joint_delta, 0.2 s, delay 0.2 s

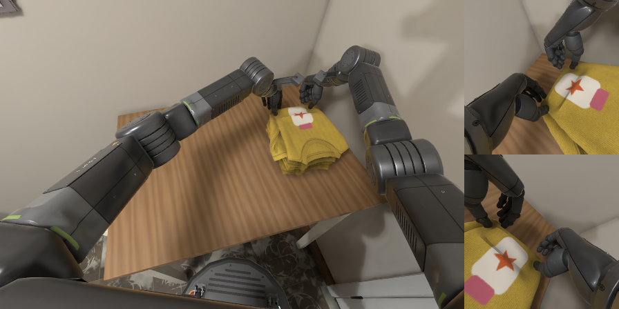R joints 67 10 -22 38 41 -69 -28, 698 -192 85, -6 0 -100, 86 52 -5, 20, tips 15 29 124, 21 64 125, 4 64 125, -13 63 122, -28 65 109. L joints 70 0 -64 51 46 -56 41, 647 -80 86, -6 -25 -97, -98 21 0, 13, tips 15 -33 124, 21 -61 125, 4 -61 125, -13 -60 121, -28 -62 109. Torso joints 283. Base. Camera 92 7 583, 57 7 -82, 12 -99 -1

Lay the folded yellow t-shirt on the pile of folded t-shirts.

R443515524578517557489519t500486500i500508500m500509500r500509500l501509500 L490506472531411533547523t499516498i500489500m500489500r500489500l500488500 B500500500
